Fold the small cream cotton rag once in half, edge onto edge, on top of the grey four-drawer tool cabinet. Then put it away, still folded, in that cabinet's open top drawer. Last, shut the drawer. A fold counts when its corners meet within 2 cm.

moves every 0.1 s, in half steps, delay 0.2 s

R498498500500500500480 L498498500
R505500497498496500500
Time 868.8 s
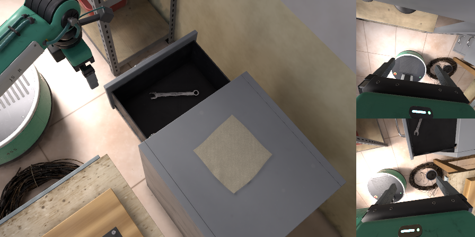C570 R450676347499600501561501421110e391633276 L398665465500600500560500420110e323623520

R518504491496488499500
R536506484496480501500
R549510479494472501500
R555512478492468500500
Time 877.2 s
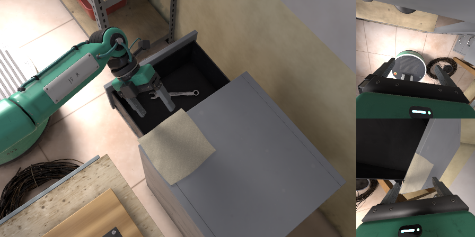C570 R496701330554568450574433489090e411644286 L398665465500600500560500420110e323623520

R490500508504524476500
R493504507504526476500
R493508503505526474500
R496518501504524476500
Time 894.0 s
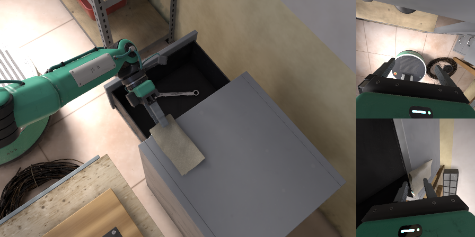C570 R500714324552550431530414460028e420639300 L398665465500600500560500420110e323623520

hold
hold
hold
R495478507504506499500
R489458514509512498500
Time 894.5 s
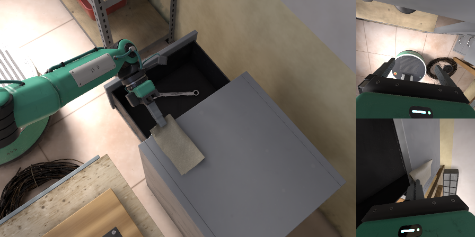C570 R500714324552550431530414460003e420639300 L398665465500600500560500420110e323623520

R488446520511516498500
R486444520513520498500
R486442522515526497500
R484446521519530497500
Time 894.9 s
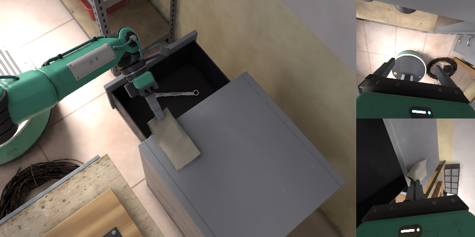C570 R498704328545555430524417450003e419636301 L398665465500600500560500420110e323623520

R484450521521530498500
R482454521519530497500
R482456521519532497500
R483458523519532497500e501472527
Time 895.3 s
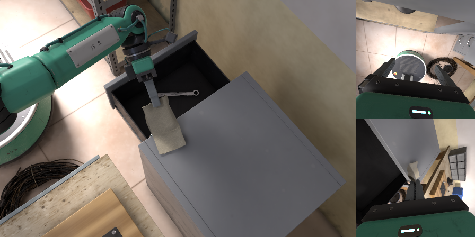C570 R495693333530564430510425435003e419632304 L398665464500600500560500420110e323623520

R484458521519530497500e496462532
R484458521519530495500e492458531
R484462521521530496500e492464529
R484466519521530498500e498478522
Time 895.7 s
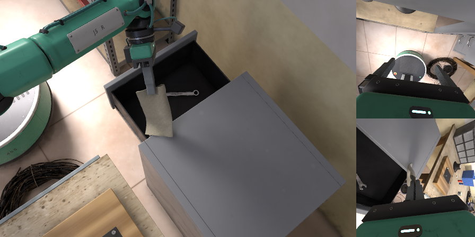C570 R492685337515574434491435425003e418625309 L398665465500600500560500420110e323623520

R487476516521532498500e502492513
R487488514519532497500e502492513
R490502510519530497500e500490512
R491514506519530495500e502502500
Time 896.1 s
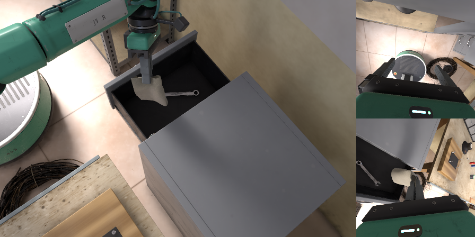C570 R490680341502583444472447420003e418621312 L398665464500600500560500420110e323623520

R494530499521530496500e507518487
R495546493521530498500e510530479
R496556491519530497500
R498558491519530495500
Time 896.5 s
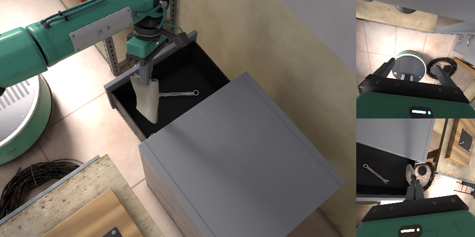C570 R489687341492590458453460422003e418624310 L398665465500600500560500420110e323623520

R498560491521530496500
R498560489521532496500
R498560489519530497500
R500554492517528497500
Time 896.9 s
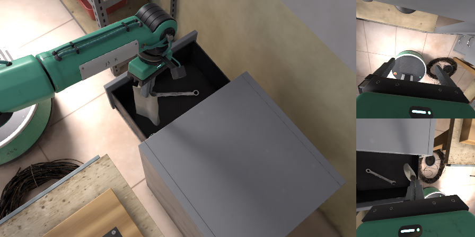C570 R488700339487596475434472430003e419633302 L398665465500600500560500420110e323623520

R499542494515522497500
R497528495511516498500
R496514497
R498502500502502498500
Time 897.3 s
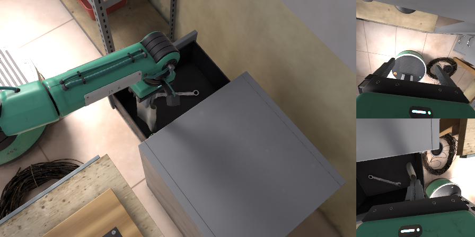C570 R489710338485598488423480440003e419640297 L398665464500600500560500420110e323623520

hold
hold
hold
hold
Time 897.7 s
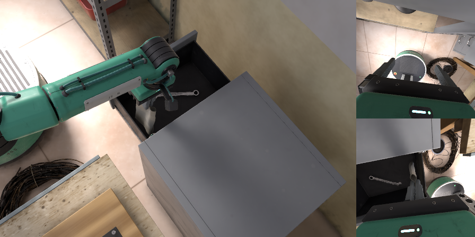C570 R489711338485598489422481440003e418641296 L398665465500600500560500420110e323623520

hold
hold
hold
hold
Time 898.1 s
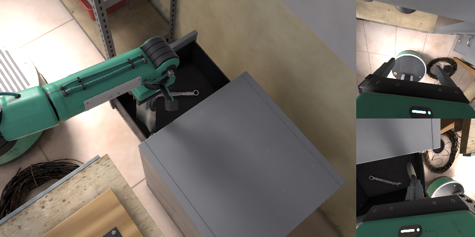C570 R489711338485598489422481440003e418641296 L398665465500600500560500420110e323623520

hold
hold
hold
hold
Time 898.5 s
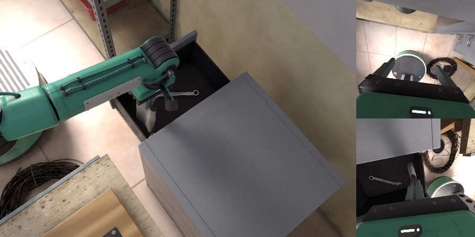C570 R489711338485598489422481440003e418641296 L398665465500600500560500420110e323623520

hold
hold
hold
hold
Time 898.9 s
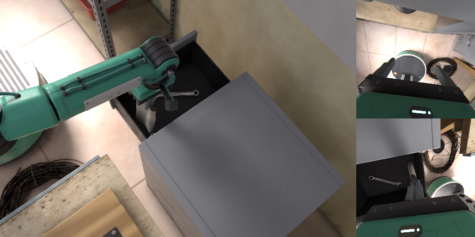C570 R489711338485598489422481440003e418641296 L398665465500600500560500420110e323623520

hold
hold
hold
hold
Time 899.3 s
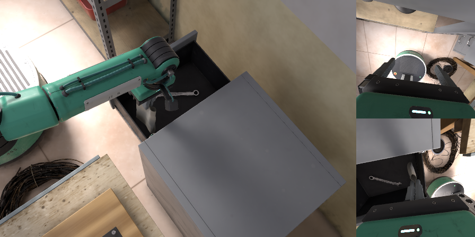C570 R489711338485598489422481440003e418641296 L398665465500600500560500420110e323623520

R491514494
R484532487500500498500
R481544484
R486546487502500498500
R509538506503500496500
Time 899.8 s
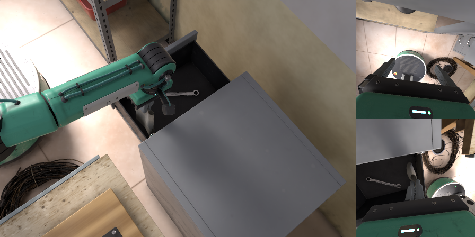C570 R486717336486598489422482440003e417644292 L398665464500600500560500420110e323623520

R530530522
R541524532501500496500
R544524535503500494500
R545526533505500495500
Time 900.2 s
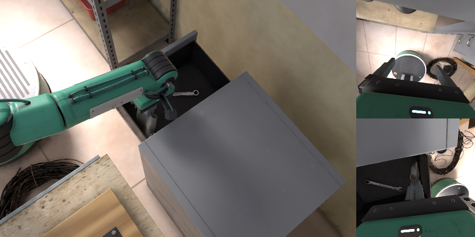C570 R492725339487599490422483440003e422645298 L398665465500600500560500420110e323623520

R545530533505500495500
R543534532505500493500
R541536532506500491500
R539538530506500491500
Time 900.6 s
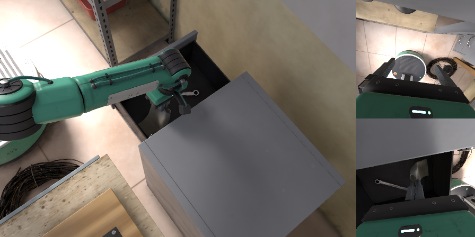C570 R502733346490599493421488440003e429646309 L398665465500600500560500420110e323623520

R536540527505500493500
R534542527505500493500
R532540524505500493500
R528534522
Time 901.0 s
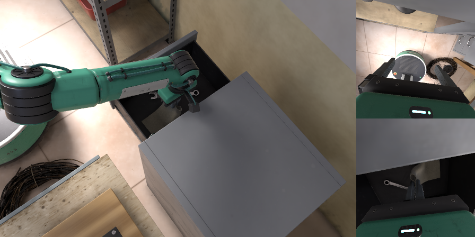C570 R510742352495600496421494439003e435650318 L398665465500600500560500420110e323623520

R523530519503500494500
R517528515503500494500e514516533
R514526513e515502550
R512524514502500498500e517490570
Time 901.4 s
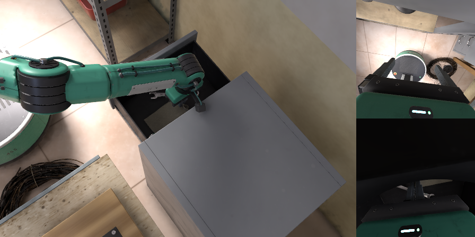C570 R516750356498600499421498439003e439655325 L398665465500600500560500420110e323623520

R512520512503500496500e516480588
R509508506e510486567
hold
hold
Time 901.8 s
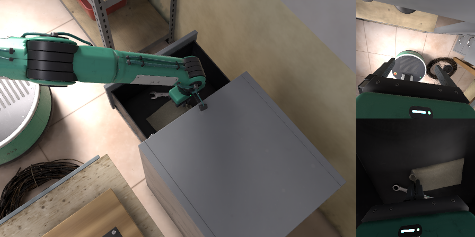C570 R519755359500600500421500439003e441651340 L398666465500600500560500420110e323623520

hold
hold
hold
R498498502
Re503502517
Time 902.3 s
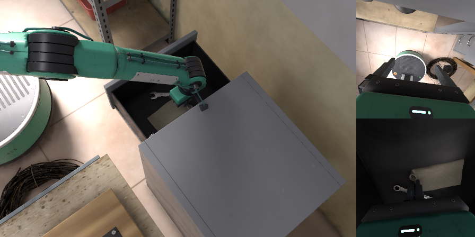C570 R519755358500600500421500439003e441651340 L398665465500600500560500420110e323623520

hold
hold
hold
R498498500500500500528
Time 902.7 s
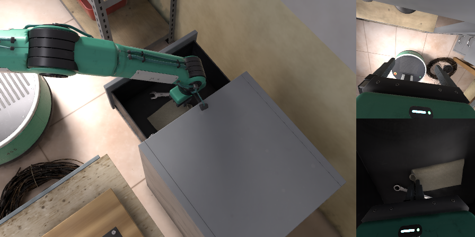C570 R519755358500600500421500439003e441650342 L398665465500600500560500420110e323623520

hold
R498496502
hold
hold
hold
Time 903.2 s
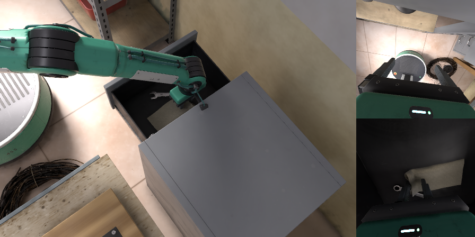C570 R519755359500600500421500439031e441650342 L398665465500600500560500420110e323623520

hold
R503480505503500496500e498500487
R510460510505500493500e495494475
R506438509e489484470
R501424506501500496500e488480467
R497412506498500498500e483472470
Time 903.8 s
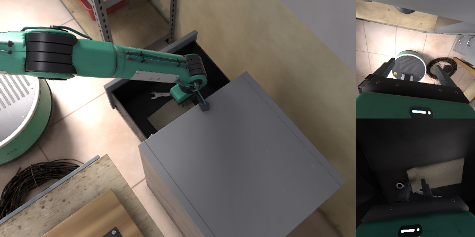C570 R520750360503600502421503439031e440648337 L398665464500600500560500420110e323623520

R489406502496500499500
R486398501492500499500
R482396501487502495500e476446496
R477396502485502493500e475448493
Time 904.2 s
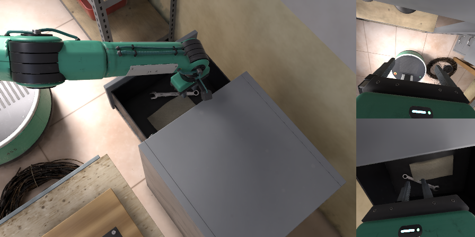C570 R520731361504600500421504439031e435638331 L398665465500600500560500420110e323623520

R470402511483500493500e471444501
R454426530481500490500e474452499
R437454551480500488500e479468494
R431478564480500486500e488482498
